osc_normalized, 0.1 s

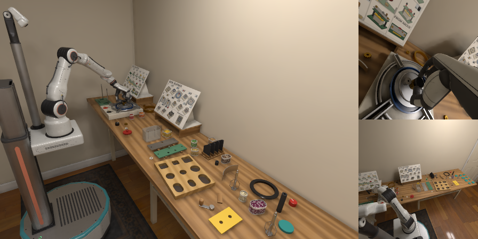R 627 290 100, -1 -7 -100, 96 -26 1, 19, tips 25 39 154, 24 94 157, 9 64 90, -14 61 80, -31 59 72. Base. Camera 16 -1441 748, 54 74 -41, 82 -57 5

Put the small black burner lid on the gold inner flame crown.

[0.003, -0.001, -0.018, 0.000, 0.000, 0.000, 0.95, 0.000, 0.000, 0.000, 0.000, 0.000, 0.000, 0.000, 0.000, 0.000, 0.000, 0.000, 0.000, 0.000, 0.000, 0.000, 0.000, 0.000, 0.000]
